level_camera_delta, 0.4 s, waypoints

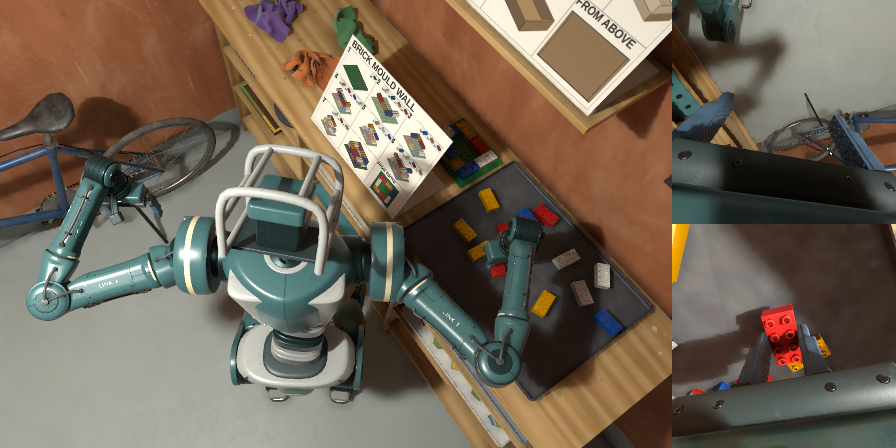R 417 1262 476, 0 100 2, -99 0 -15, 31. L -520 1202 596, 0 100 0, -100 0 4, 110. Base. Camera 1320, 0 91 42, 100 0 0

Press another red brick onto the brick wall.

R507477662499477501492 L500500500 B500500500
